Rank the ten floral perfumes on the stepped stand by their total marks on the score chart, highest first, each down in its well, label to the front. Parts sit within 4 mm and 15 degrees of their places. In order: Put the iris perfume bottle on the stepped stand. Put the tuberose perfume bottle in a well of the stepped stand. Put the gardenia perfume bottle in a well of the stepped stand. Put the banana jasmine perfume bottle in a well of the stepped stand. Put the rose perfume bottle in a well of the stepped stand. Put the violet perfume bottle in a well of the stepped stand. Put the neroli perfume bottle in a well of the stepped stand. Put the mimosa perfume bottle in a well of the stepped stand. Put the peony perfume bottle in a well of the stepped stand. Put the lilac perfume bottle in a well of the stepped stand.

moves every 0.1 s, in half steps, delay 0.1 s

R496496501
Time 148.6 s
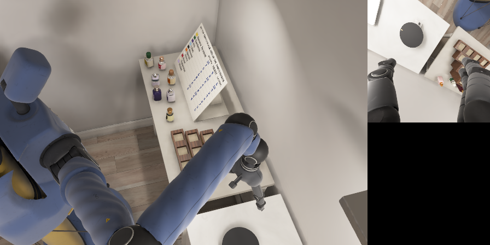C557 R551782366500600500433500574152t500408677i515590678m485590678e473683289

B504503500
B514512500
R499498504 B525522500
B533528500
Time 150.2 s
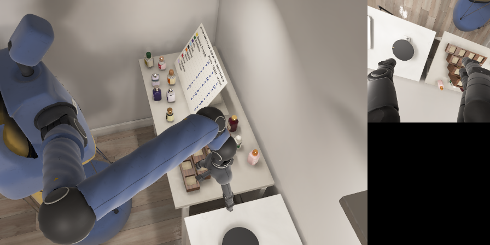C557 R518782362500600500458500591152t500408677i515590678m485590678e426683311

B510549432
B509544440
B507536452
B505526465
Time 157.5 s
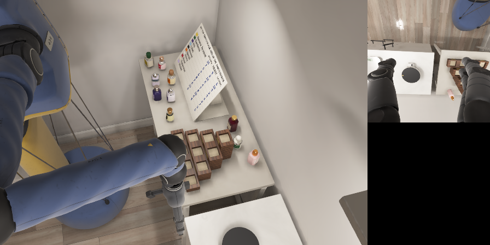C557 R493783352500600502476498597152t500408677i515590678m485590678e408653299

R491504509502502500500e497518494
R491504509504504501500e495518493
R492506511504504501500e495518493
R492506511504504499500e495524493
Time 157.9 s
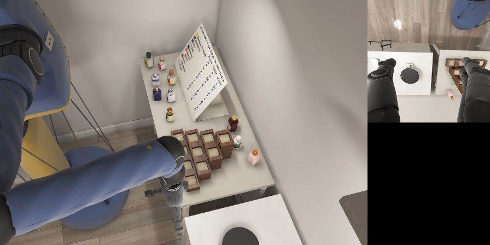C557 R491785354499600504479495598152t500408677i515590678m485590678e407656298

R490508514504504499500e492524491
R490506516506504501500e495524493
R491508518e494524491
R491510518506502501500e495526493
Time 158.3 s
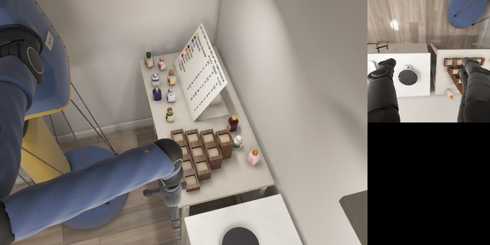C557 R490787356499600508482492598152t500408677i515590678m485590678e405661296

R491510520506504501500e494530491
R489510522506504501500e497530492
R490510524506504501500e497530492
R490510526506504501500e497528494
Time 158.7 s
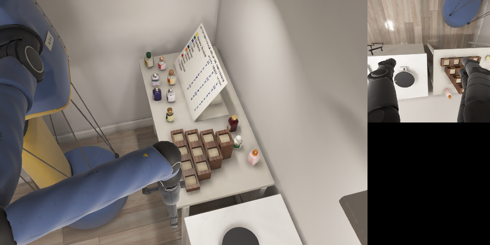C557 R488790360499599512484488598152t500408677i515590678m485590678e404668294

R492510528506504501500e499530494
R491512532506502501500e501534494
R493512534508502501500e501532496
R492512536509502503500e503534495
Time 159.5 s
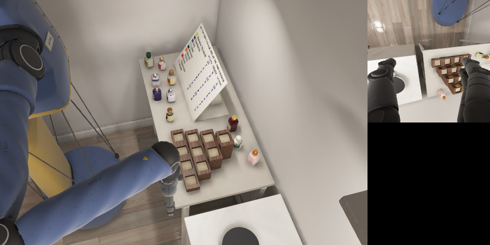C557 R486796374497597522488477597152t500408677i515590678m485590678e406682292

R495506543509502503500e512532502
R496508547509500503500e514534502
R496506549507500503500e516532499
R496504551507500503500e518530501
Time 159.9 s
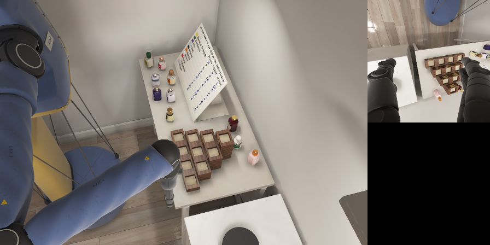C557 R486799385495596529490471595152t500408677i515590678m485590678e410690293

R496504551507500503500e519526503
R494504552506498501500e519526505
R496500551506498501500
R496498553507498503500
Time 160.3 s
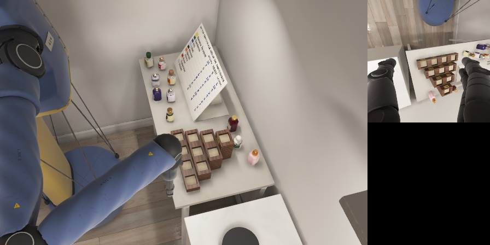C557 R485800394494594532489467594152t500408677i515590678m485590678e415697294

R496498553507498503500
R496500553506498501500
R496498553504498501500
R494498554505496503500e534514513
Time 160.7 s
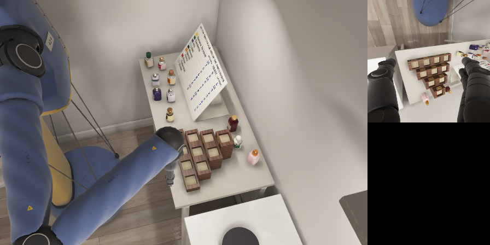C557 R485800405492593536489463592152t500408677i515590678m485590678e421705297

R495496556e539492514
R495496559502496502500e543490517
R493498572503496504500e554502524
R494498578501496504500e566506530
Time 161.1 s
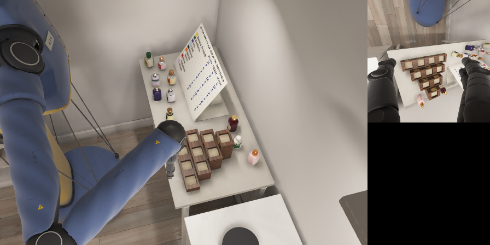C557 R485800413490592538488461591152t500408677i515590678m485590678e426706299

R494496578498496502500e568508534
R494496574496494503500e568502534
R495496559e553500528
R493494546496496501500e542500524
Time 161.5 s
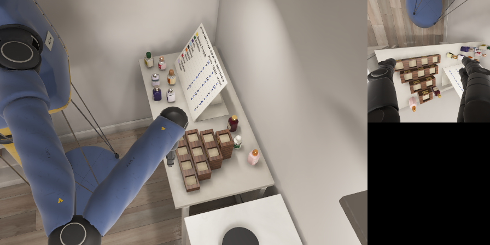C557 R484800426487592536486462592152t500408677i515590678m485590678e440707305

R492490540e540492524
R492494536496498501500e538494524
R495494533494498501500e541492526
R497492533494496499500e538486524
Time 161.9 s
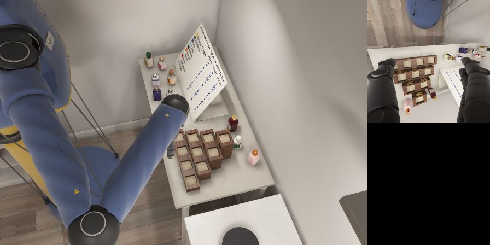C557 R483799434486593533484465592152t500408677i515590678m485590678e449706311

R497492529494496499500e536486524
R494490527494498499500e534486525
R496490525493498497500e532480523
R495490521493498497500e532478523
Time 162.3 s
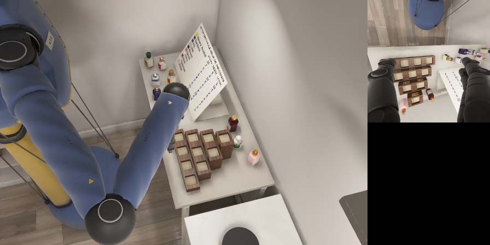C557 R483798440486595529482469594152t500408677i515590678m485590678e458702317

R497490519491498497500e532478525
R499490516491498497500
R500490514491498497500
R500490510491498497500e524468520
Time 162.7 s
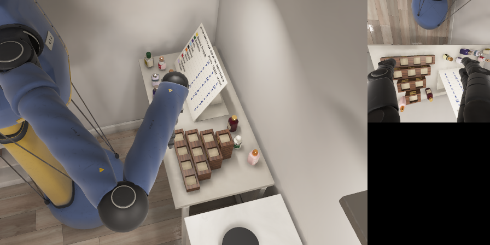C557 R484796443488597522480476595152t500408677i515590678m485590678e465698323

R500488510491498497500e526456520
R500486510491500495500e523460519
R499488508491500495500e519472517
R501490504491498495500e517474519
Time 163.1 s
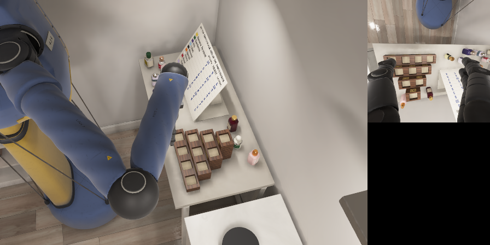C557 R484795445490598517479481596152t500408677i515590678m485590678e471690328

R502488502493498497500e510472515
R503486504493500497500e513470516
R500490502491500495500e515476518
R502488502493500495500e511474518
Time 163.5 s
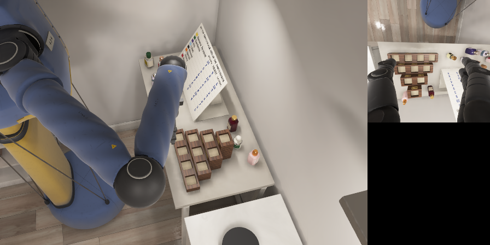C557 R485793445492599512478487597152t500408677i515590678m485590678e475683333

R502490500493500497500e506476509
R502488498493500497500e506476511
R502490498493500495500e506476509
R502490500493500495500e508480511
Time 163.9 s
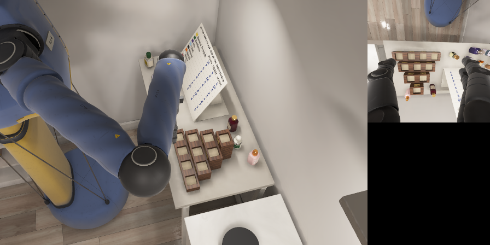C557 R486791444495600507478492597152t500408677i515590678m485590678e477678336

R502490500493500497500e505484505
R502490498495502497500e501484506
R502492498495502497500e501488506
R502490498495500497500e501488504
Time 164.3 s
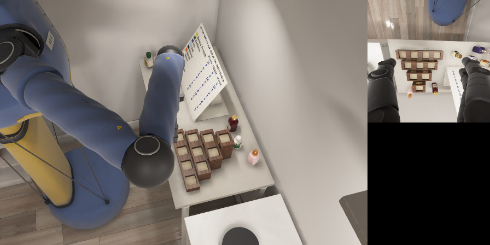C557 R487790443498600503479496598152t500408677i515590678m485590678e478674339

R500492498e498490502
R498494498498500498500e498494502
R500494500498500498500e498494500
R500494500498500498500e498496500
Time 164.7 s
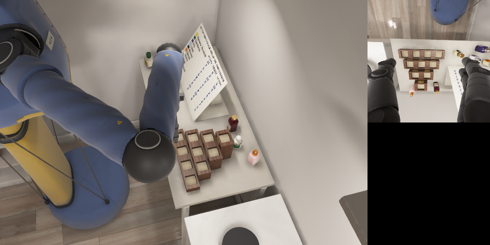C557 R488789442499600501478499598152t500408677i515590678m485590678e479671341

hold
hold
hold
hold
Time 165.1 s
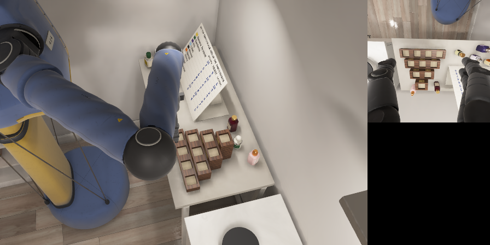C557 R488788442500600500478500598152t500408677i515590678m485590678e479670341

hold
hold
R496496503
R494494503
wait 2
R496498503
hold
R497498505t500507500i500494500m500494500
R497498509t500512500i500488500m500488500
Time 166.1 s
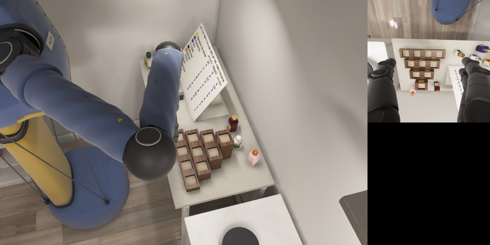C557 R488788442500600500478500598152t500410677i515589678m485589678e479670341

R496500515t500511500i500489500m500489500
R496502525t500509499i500490499m500490499
R495504533t500507500i500489500m500489500
R495504541t500506500i500489500m500489500
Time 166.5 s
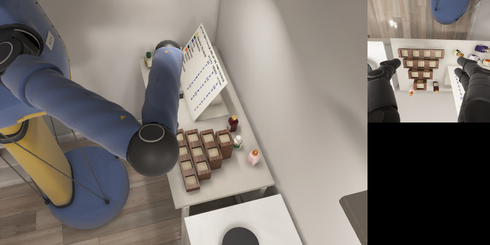C557 R488789446500600500478500598131t500422677i515575678m485575678e483670346

R492508550t500506500i500488500m500488500e529498544
R490510560500502500500t500507500i500489500m500489500
R490512566t500507500i500489500m500489500
R491512572t500508500i500488500m500488500
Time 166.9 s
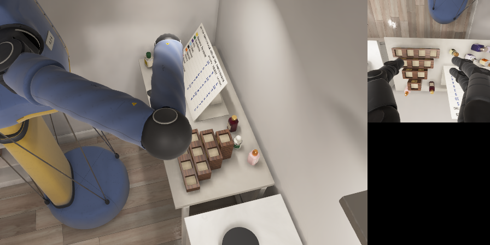C557 R487791457499600500479500598109t500430677i515562678m485562678e491670359

R492514574t500508500i500488500m500488500e538506573
R490516579t500509500i500488500m500488500e537504579
R489514583t500509500i500490500m500490500
R487512583t500509500i500495500m500495500
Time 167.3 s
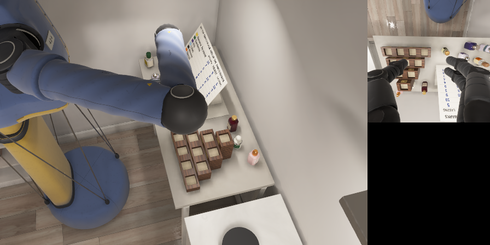C557 R485795473499600500479500598085t500440677i515548678m485548678e501670378

R489510581t500509500i500496500m500496500
R490512579502502500500t500510500
R490512579t500501500i500497500m500497500e521510578
R490514579t500510498i500490498m500490498
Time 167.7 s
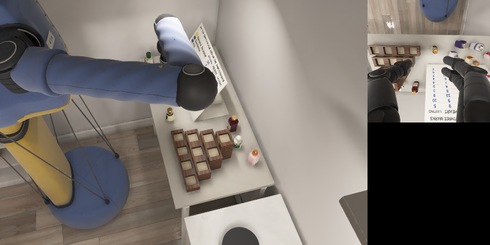C557 R484798490499600500480500598069t500451677i515543678m485543678e507673396

R488512579500500498500t500505500i500500499m500500499
R486516579t500511499i500494499m500494499
R488520579t500500501i500505501m500505501
R492528574e510524571
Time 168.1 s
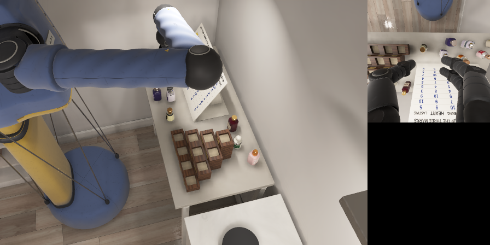C557 R482802507500600499480501598057t500459676i515538677m485538677e510676415

R495534570502502500500e507528566
R498546563e506540560
R500556553e504548552
R504560540e504550536
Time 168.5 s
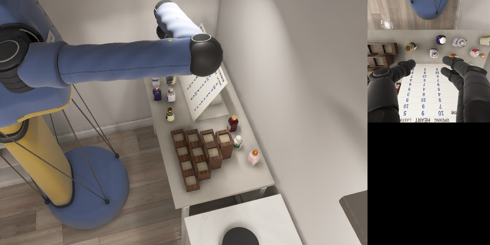C557 R482811521499600499481500598063t500456677i515542678m485542678e512683430

R504560528e502550524
R505554515e502546510
R503546508e501536506
R505536503
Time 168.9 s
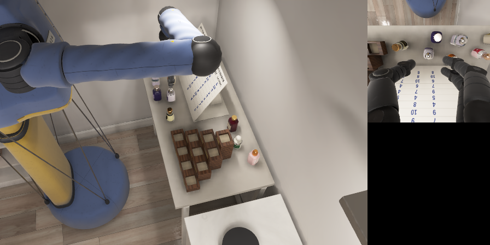C557 R484824527499600500481500598063t500456677i515542678m485542678e512692434

R503526504
R500518502
R498508502
hold
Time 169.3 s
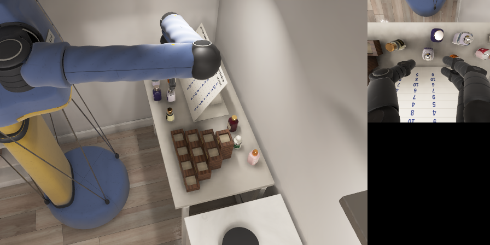C557 R484829527499600500481500598063t500456677i515542678m485542678e512696435

hold
hold
R498502500
R498510500
R498522500
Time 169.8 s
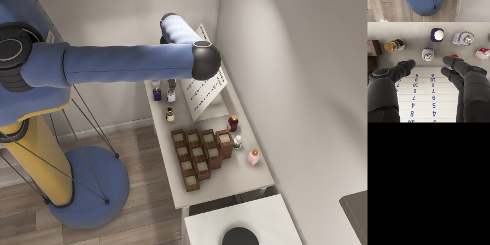C557 R484831527500600500481500598063t500456677i515542678m485542678e512697435

R498532500
R496544501
R496552501e499536504
R496552503e498532511
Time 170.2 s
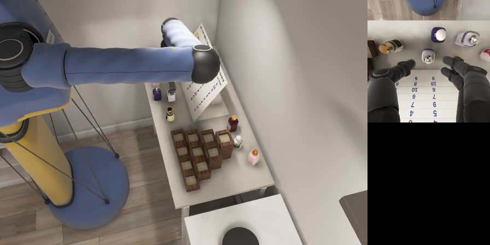C557 R484838527499600500481500598063t500456677i515542678m485542678e512703436

R497548505e497534509
R498540502
R500534500
R498526500
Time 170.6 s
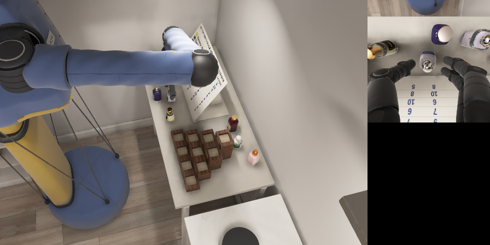C557 R484849527499600500481500598063t500456677i515542678m485542678e511709438

R498522500
R498514500
R498508500
R498502500
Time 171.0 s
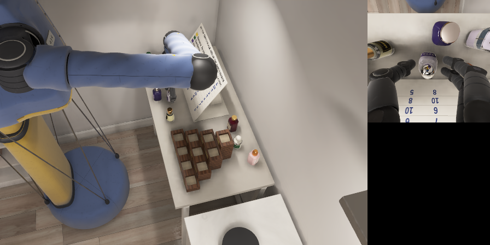C557 R485853527499600500481500598063t500456677i515542678m485542678e511712438

hold
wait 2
Rt500505500i500496500m500496500
Rt500506500i500495500m500495500
Ri500495500m500495500
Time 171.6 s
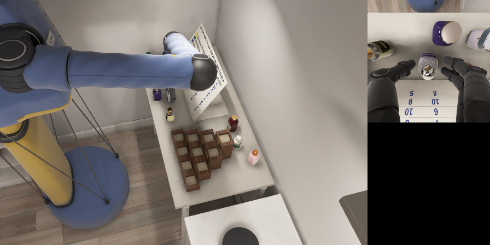C557 R485853527500600500481500598060t500458677i515541678m485541678e511712438

Rt500506500i500495500m500495500
R498498500t500506500i500495500m500495500
Rt500506500i500495500m500495500
Rt500506500i500495500m500495500
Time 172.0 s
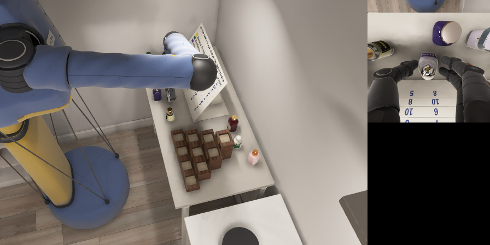C557 R485853527500600500481500598047t500465677i515535678m485535678e511712438

Rt500501500i500495500m500495500
Ri500495500m500495500
Ri500499500m500495500
Rt500505498i500499499m500499499
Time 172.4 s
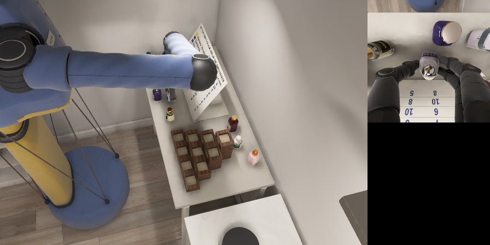C557 R485853527500600500481500598041t500467677i515530678m485529678e511712438

Rt500511497i500496499m500497499
Rt500515496i500492498m500494498
Ri500491498m500492498
Ri500490498m500491498
hold
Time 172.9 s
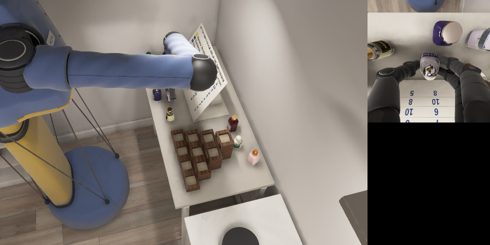C557 R485853527500600500481500598037t500470676i515531678m485530678e511712438

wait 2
R498490500
R496482501
R496470503
R496458503
R498440502i500489497e503460495
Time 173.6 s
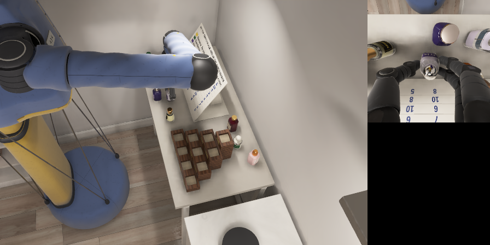C557 R484849527500600500481500598036t500471676i515531678m485528678e511709437

R498426502e505446491
R500414500e504440487
R503410491e504440477
R514412473500498500500
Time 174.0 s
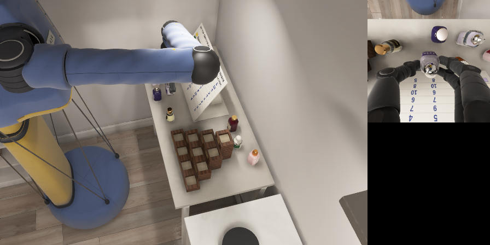C557 R485831526500600501481499598036t500471676i515531678m485528678e512697434

R523424454
R530444436498498500500
R537460425498498500500e495468418
R539472419e492474410
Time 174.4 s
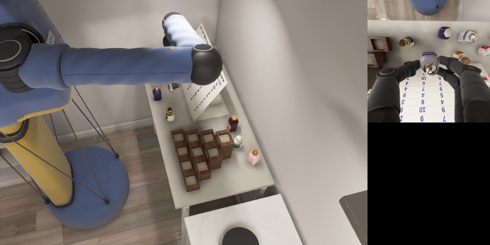C557 R490820515500600501480500598036t500471676i515531678m485528678e512687418

R539476417500498500500e487476409
R539478419500496500500e485480407
R542476420e482480412
R541474418498498500500
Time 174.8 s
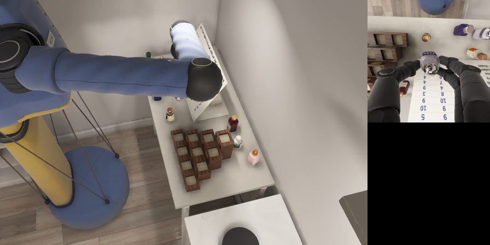C557 R499815497500600501478499597036t500471676i515531678m485528678e508682398

R541474416498498500500
R545476418498498500500
R552482421498498500500e473486423
R559484426e475488431
